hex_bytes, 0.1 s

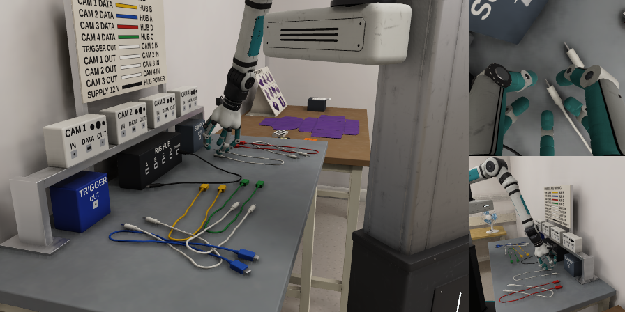R -60 359 1322, -33 92 20, 78 38 -50, 49, tips 0 -33 147, 31 -10 147, 19 26 146, -19 26 146, -31 -10 147. Base. Camera 401, 0 29 96, 100 0 0

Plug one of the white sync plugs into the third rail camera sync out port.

8008028067D28017FFB0C800800800800800800800800800800800800800800800800800800
